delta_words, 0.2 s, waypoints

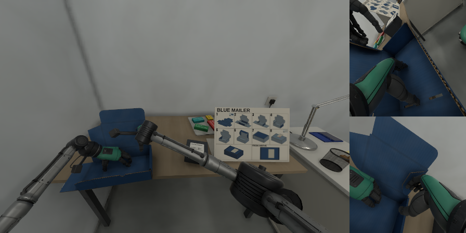R -157 395 433, -19 97 18, -16 -21 96, 58, tips 15 9 125, 21 81 125, 4 84 125, -12 85 122, -28 87 109. L -288 526 393, -2 99 13, -96 1 -28, 96, tips 16 11 123, 20 -102 125, 4 -105 124, -12 -105 122, -28 -103 103. Base. Camera 1290, 1 50 87, 100 -1 0

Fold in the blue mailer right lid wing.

R left 26 down 7 away 31 tipaway 1 cw 8 tipright 5 open 2t500500500i501505500m500500500r500500500 L left 5 down 24 near 2 tipnear 1 close 1t500497501i501498499m501502501r500500500l500500500 B500500500
